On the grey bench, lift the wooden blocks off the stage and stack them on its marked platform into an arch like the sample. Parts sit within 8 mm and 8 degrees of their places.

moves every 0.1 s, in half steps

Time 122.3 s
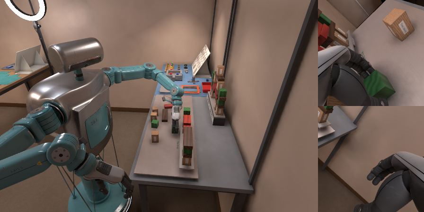C531 R462632339500600500600500492053t515513624i521581625m504581625e369599322 L521673476500600500503500600050t515486624i521421625m504421625e480608553

Lt500488500i500512500m500512500
Lt500499500i500501500m500501500
Lt501495499i500503500m500501499
Lt501489498i500505499m500502499
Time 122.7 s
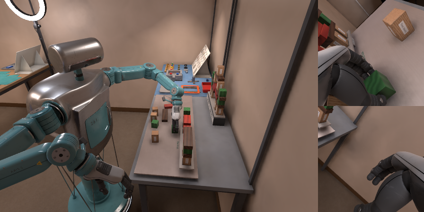C531 R462632339500600500600500492053t515513624i521581625m504581625e369599322 L521673476500600500503500600040t515481624i521426625m504426625e480608553

L500498500t501484497i500510498m500506499
L498484498m500505499
L497464493498498500500t501486497i499511498m500506498
L489438480498488500500t501485497
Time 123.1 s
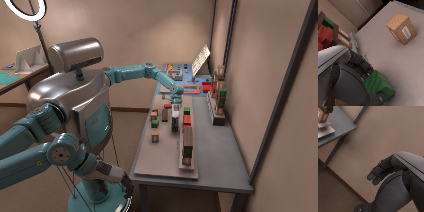C531 R462632339500600500600500492053t515513624i521581625m504581625e369599322 L521668476500600500501500600035t515478624i521428625m504428625e480607554

L481418463500476500500
L476414448500466500500m500505499e505448495
L473420437500460500500
L474430429500456500500
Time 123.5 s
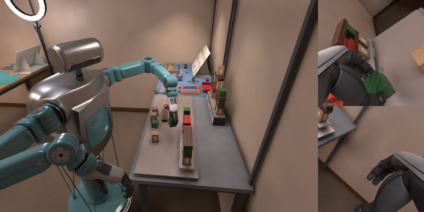C531 R462632339500600500600500492053t515513624i521581625m504581625e369599322 L516651464501600500476500597035t515478624i521428625m504428625e481597553

L479436426500454502500
L485442423500452502500
L492446420498452500500
L498450419498450500500
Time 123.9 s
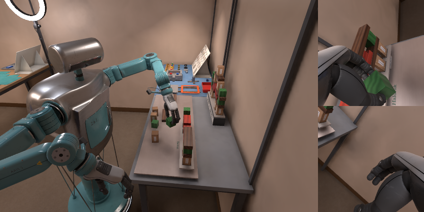C531 R462632339500600500600500492053t515513624i521581625m504581625e369599322 L513640450500600500449500586035t515478624i521428625m504428625e486588542

L506452418500450500500e523452404
L515456417500450500500e516450397
L519460416498450500500
L525464417498450500500
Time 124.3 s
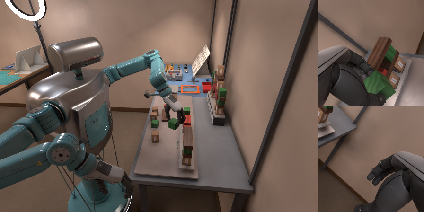C531 R462632339500600500600500492053t515513624i521581625m504581625e369598322 L516630430500600500419500558035t515478624i521428625m504428625e489578521

L533468416500452500500
L539472415500452500500
L543476417500454500500
L543484428500460498500
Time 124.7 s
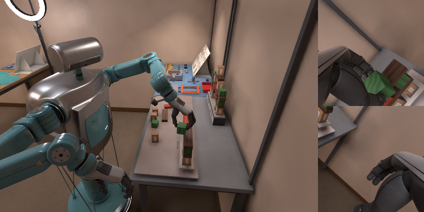C531 R462632339500600500600500492053t515513624i521581625m504581625e369598322 L525624413499600501404499527035t515478624i521428625m504428625e487575495

L539492441498468498500
L528502460498478498500
L517508478500486500500e488522456
L509508491500494500500e497516481
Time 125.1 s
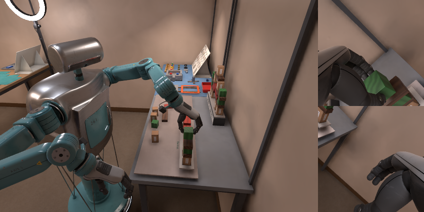C531 R462632339500600500600500492053t515513624i521581625m504581625e369598322 L529625405499600501401499513035t515478624i521428625m504428625e483579479

Le501506496
hold
hold
L500506500500502498500
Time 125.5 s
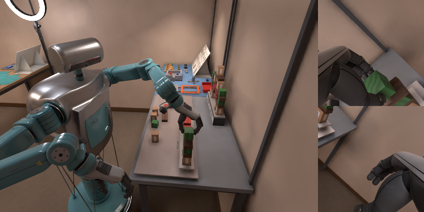C531 R462631339500600500600500492053t515513624i521581625m504581625e369599322 L530625405500600500401500513035t515478624i521428625m504428625e483580478

L500512498e506516503
L500520500e508522503
L500524500e508524501
L500522500e506518503
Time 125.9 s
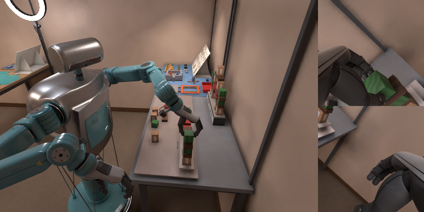C531 R462632339500600500600500492053t515513624i521581625m504581625e369599322 L530629405501600500401501514035t515478624i521428625m504428625e484583479

L500516500e506518503
hold
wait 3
Lt500492498i500505499m500503499
Lt501500500i500501500m500501500
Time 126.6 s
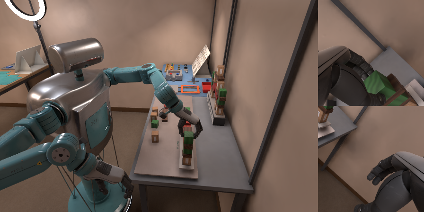C531 R462632339500600500600500492053t515513624i521581625m504581625e369599322 L530630405501600500401501514036t515479624i521428625m504428625e485585479

L500498500t500501500i500499500m500499500
L500496500t500501500i500498500m500498500
L500494500t500501500i500497500m500497500
L500492500t500502500i500497500m500497500
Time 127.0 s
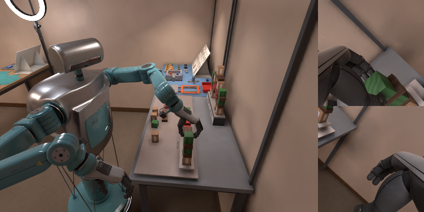C531 R462632339500600500600500492053t515513624i521581625m504581625e369599322 L530630405501600500401501514040t515481624i521426625m504426625e485585479

L500480500t500507500i500493500m500493500
L499466504
L500454528
L499452561
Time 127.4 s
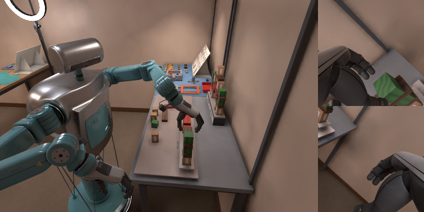C531 R462632339500600500600500492053t515513624i521581625m504581625e369599322 L530623407501600500401501514052t515487624i521419625m504419625e485582481

L500468597
L500488623e527482629
L499504637
L499514639
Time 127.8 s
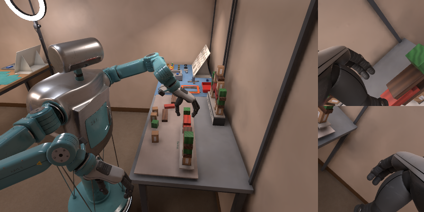C531 R462631339501600500600499492053t515513624i521581625m504581625e369599322 L530619431501600500401501514053t515487624i521419625m504419625e490578506

L499522639
L499526637e486520631
L497528637e472518629
L497530637
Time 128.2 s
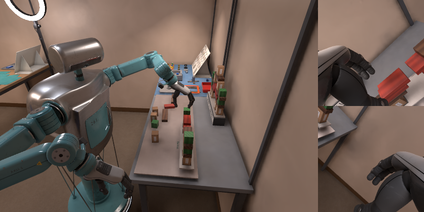C531 R462631339501600500600500492053t515513624i521581625m504581625e369599322 L529625463501600500401501514053t515487624i521419625m504419625e488583535

L500532635
L500536635
L500536634
L498536633
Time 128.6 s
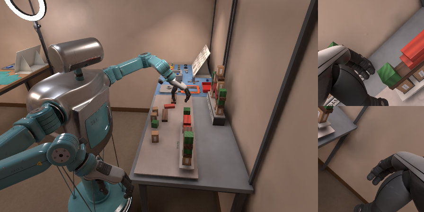C531 R462632339500600500600500492053t515513624i521581625m504581625e369599322 L529632492501600500401501514053t515487624i521419625m504419625e475591559

L498536633500498500500
L498538631
L498538631
L498540631
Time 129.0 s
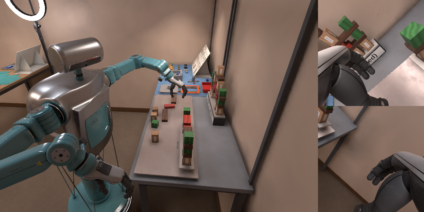C531 R462632339500600500600500492053t515513624i521581625m504581625e369599322 L529640520501600500401501513053t515487624i521419625m504419625e457598576

L500540634
L498540633
L498540631e434516524
Re502504500 L498542631e445518518
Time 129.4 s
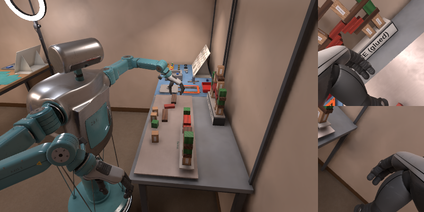C531 R462632339500600500600500492053t515513624i521581625m504581625e369599322 L528649548501600500401501513053t515487624i521419625m504419625e440601583

L501542630
L499540627
L497540615502498500500
L500532597
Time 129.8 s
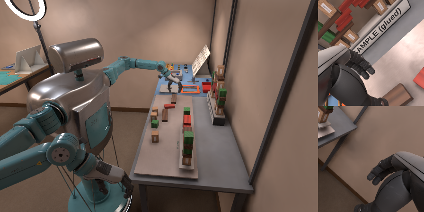C531 R462632339500600500600500492053t515513624i521581625m504581625e369599322 L528657573501600500401501512053t515487624i521419625m504419625e433603585

L500522567
L500514540
L499506518
L501502506
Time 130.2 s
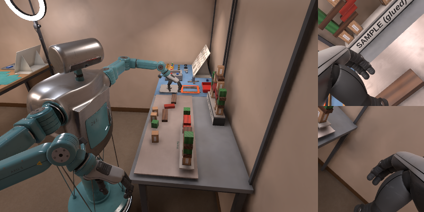C531 R462632339500600500600500492053t515513624i521581625m504581625e369599322 L528660581501600500401501512053t515487624i521419625m504419625e433603585

hold
hold
L498510500500500502500
L498522500
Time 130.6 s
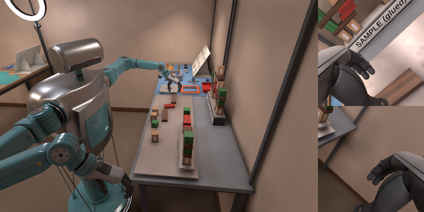C531 R462632339500600500600500492053t515513624i521581625m504581625e369599322 L528661581500600500401500512053t515487624i521419625m504419625e433603585

L500542500
L500558500
L500562500
L500554498
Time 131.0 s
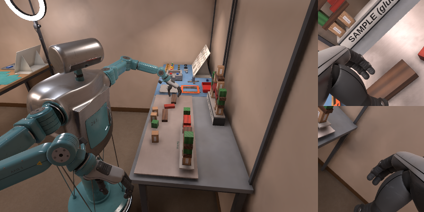C531 R462632339500600500600500492053t515513624i521581625m504581625e369599322 L528673581500600500401500512053t515487624i521419625m504419625e435603585

L500538500
L498524500
L500510500
L500504500
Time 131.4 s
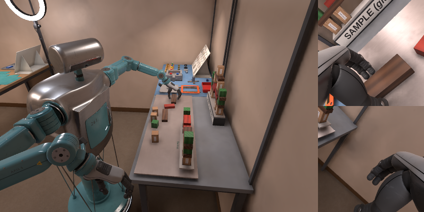C531 R462632339500600500600500492053t515513624i521581625m504581625e369599322 L528677581500600500401500512053t515487624i521419625m504419625e437603584

hold
hold
Lt500496500i500503500m500503500
Lt500490500i500508500m500508500
Lt500487500i500512500m500512500
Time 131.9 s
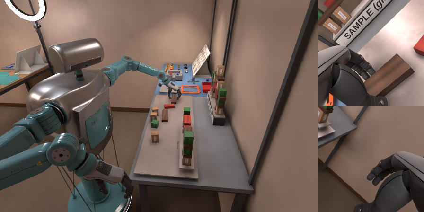C531 R462632339500600500600500492053t515513624i521581625m504581625e369599322 L528677581500600500401500512047t515484624i521422625m504422625e437603584

Lt500498500i500501500m501500500
Lt500494499i500503499m500501499
Lt501488498i500506499m500502499
L500498500t501485497i500510498m500505499
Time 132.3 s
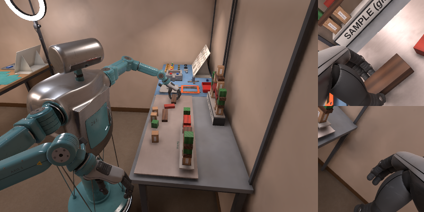C531 R462632339500600500600500492053t515513624i521581625m504581625e369599322 L528677581500600500401500512036t515477624i521427625m504426625e437603584

L502484500
L503464496t501485497i500511498m500506499
Re500498500 L503436478e483504504
L505416454
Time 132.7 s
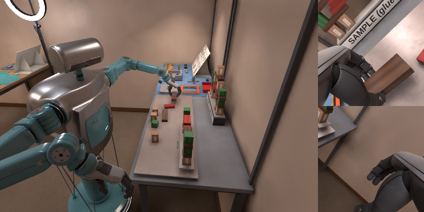C531 R462631339500600500600500492053t515513624i521581625m504581625e369599322 L528668578500600500401500512035t515477624i521427625m504427625e435603585

L507412426
L508420404
L511430388
L512440382
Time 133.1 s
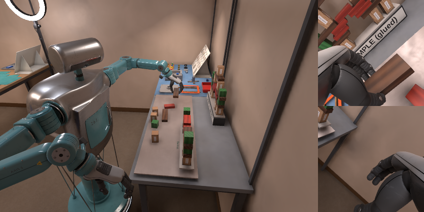C531 R462632339500600500600500492053t515513624i521581625m504581625e369599322 L530651557500600500401500512035t515477624i521428625m504427625e437602584

L512448380
L512454378
L513458375
L513462375
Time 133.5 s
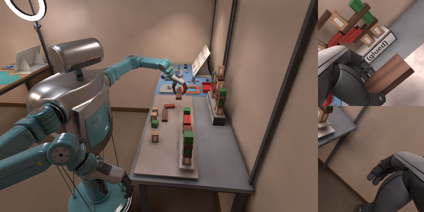C531 R462632339500600500600500492053t515513624i521581625m504581625e369599322 L532643535500600500401500512035t515477624i521428625m504427625e449600580

L511466374e579476457
L511468372e581468447
L511470372
L513474373
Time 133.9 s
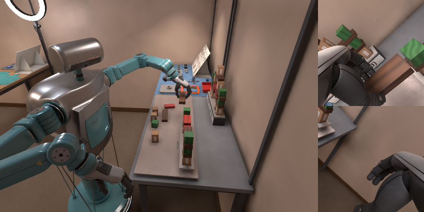C531 R462632339500600500600500492053t515513624i521581625m504581625e369599322 L535635505500600500401500512035t515477624i521428625m504427625e466594569

L513480373
L511484374e570476413
L509490388e557480418
L508494408e541482431
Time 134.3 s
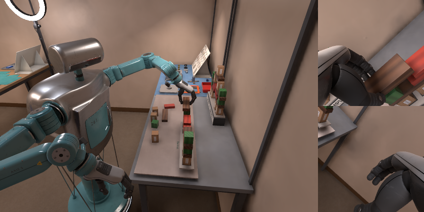C531 R462632339500600500600500492053t515513624i521581625m504581625e369599322 L538632480500600500401500512035t515477624i521428625m504427625e481589551

L505504438498500500500
L503508464
L502508486
hold
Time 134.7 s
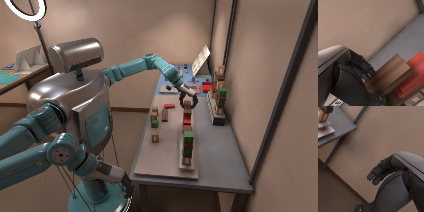C531 R462632339500600500600500492053t515513624i521581625m504581625e369599322 L538634473500600500401500512035t515477624i521428625m504427625e485588544

L500500500
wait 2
L498504500502500498500
L498512500
L498520500
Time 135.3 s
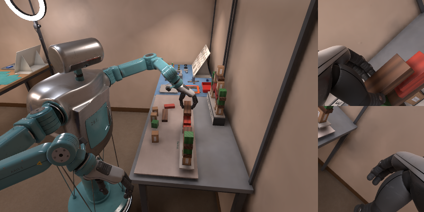C531 R462632339500600500600500492053t515513624i521581625m504581625e369599322 L538635473501600501401500512035t515477624i521428625m504427625e485589544

L500524500502500500500
L500520500
L500514500
hold
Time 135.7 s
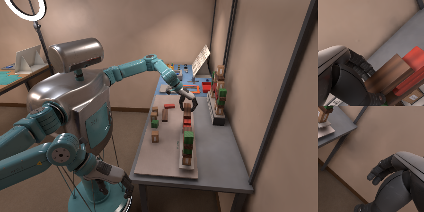C531 R462632339500600500600500492053t515513624i521581625m504581625e369599322 L538639473500600502401500512035t515477624i521428625m504427625e486591543

L500502500
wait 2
Lt501492498i499505499m500503499
L500500500t501500500i500501500m500501500
L500498500t500501500i500499500m500499500
L500496500t500501500i500498500m500498500
L500496500t500501500i500498500m500497500
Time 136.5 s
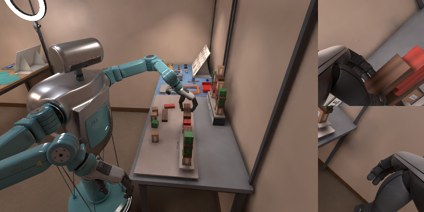C531 R462632339500600500600500492053t515513624i521581625m504581625e369599322 L538639473500600502401500512039t515480624i521426625m504425625e486591543

L500492500t500502500i500497500m500497500
L498482502500502500500t500509500i500493500m500493500
L496470501500508500500t500508500i500494500m500495500
L487464504500526500500
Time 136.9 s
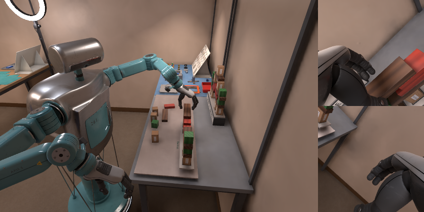C531 R462632339500600500600500492053t515513624i521581625m504581625e369599322 L537634473501600501401500517053t515487625i521419625m504419625e485589544

L476464509500544500500t500502500
L470476514498558500500
L468488513498564500500e470506548
L468500513500566500500e474510541
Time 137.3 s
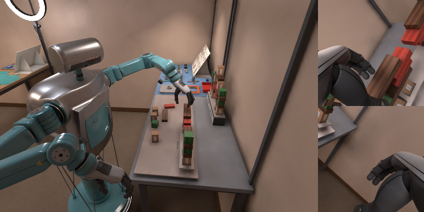C531 R462631339500600500600500492053t515513624i521581625m504581625e369599322 L531630475501600501417501556054t515488625i521419625m504419625e480590553

L468506513500566500500e477514535
L468512513500566502500e482518528
L468514513500566502500e485516522
L468516513500566502500
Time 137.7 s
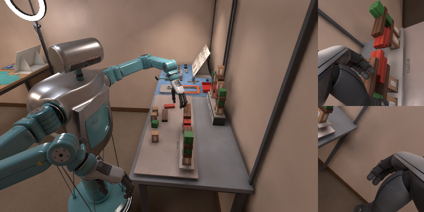C531 R462631339500600500600500492053t515513624i521581625m504581625e369599322 L524632478501600500453501588054t515488625i521419625m504419625e476593560

L468518513500566500500
L468520513500566500500
L468522513500566500500
L468522513500566500500
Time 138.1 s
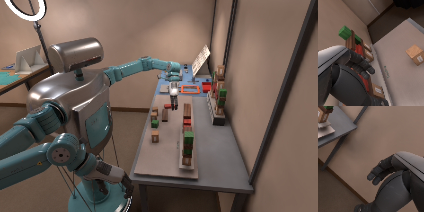C531 R462632339500600500600500492053t515513624i521581625m504581625e369599322 L517637481501600499499501600054t515488625i521419625m504419625e475597561

L466524511502566500500
L468524511502564502500
L468526511502564502500e515508482
L468526513500564500500e517506478
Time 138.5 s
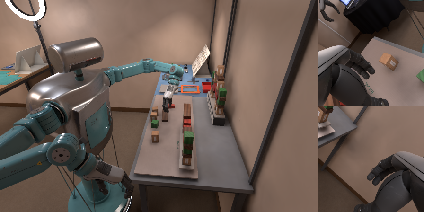C531 R462632339500600500600500492053t515513624i521581625m504581625e369599322 L510642483500600499545500590054t515488625i521419625m504419625e478600557

L468526513500566500500e518508476
L468528513500566500500
L468528511502564500500
L468528511502564500500
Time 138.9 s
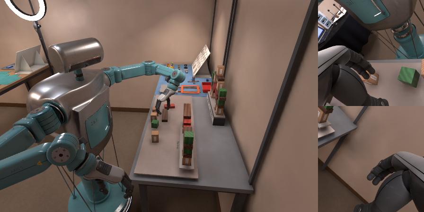C531 R462632339500600500600500492053t515513624i521581625m504581625e369599322 L503647486500600499581500559054t515488625i521419625m504419625e481602553

L468528511502564500500
L468530511500564500500e513508478
L468530511500564500500e514506476
L468530511502564500500e511508479
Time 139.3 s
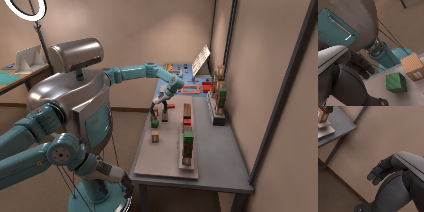C531 R462632339500600500600500492053t515513624i521581625m504581625e369599322 L496654488500600499599500516054t515488625i521419625m504419625e484605548

L468530513502562500500e509510481
L472526510500554500500
L476522509500546500500
L483516506500532500500
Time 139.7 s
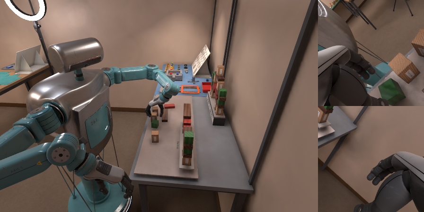C531 R462632339500600500600500492053t515513624i521581625m504581625e369599322 L490659491500600500597500478054t515488625i521419625m504419625e485607545

L490510502500520500500e503494494
Le503490496
hold
L500500500
hold
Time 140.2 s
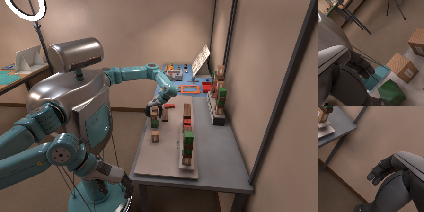C531 R462632339500600500600500492053t515513624i521581625m504581625e369599322 L490660491500600500596500472054t515488625i521419625m504419625e486606544

L500502500
L500508500502500500500
L500516500
L500532500
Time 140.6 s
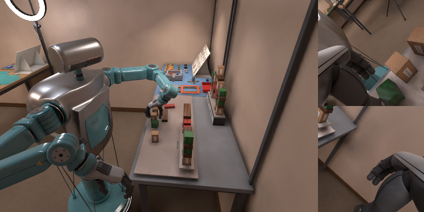C531 R462632339500600500600500492053t515513624i521581625m504581625e369599322 L490662491500600500596501472054t515488625i521419625m504419625e486607544

L500544500
L500546502
L500542500
L500530500
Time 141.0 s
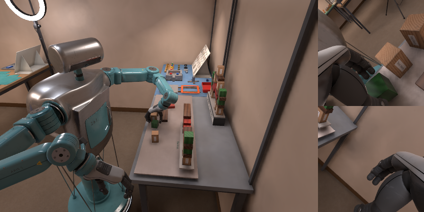C531 R462632339500600500600500492053t515513624i521581625m504581625e369599322 L490672491499600501596501472054t515488625i521419625m504419625e486611543

L500518500
L500508500
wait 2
L500500500t500497500i500503500m500503500
Lt500491500i500508500m500508500
